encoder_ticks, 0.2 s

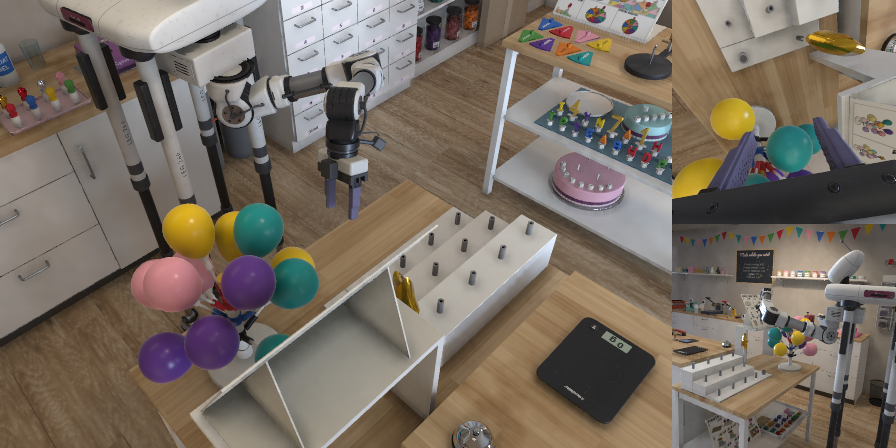R joints -40 104 69 99 74 89 37, 738 -160 1175, 16 -28 -95, 96 -18 22, 66. Torso joints 688. Base. Camera 1327 -838 2004, -48 53 -70, 77 63 -5
1596,3228,2832,3178,2888,3060,2472,66,688,0,0,2048

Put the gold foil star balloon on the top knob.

1586,3211,2856,3175,2914,3017,2384,66,688,0,0,2048
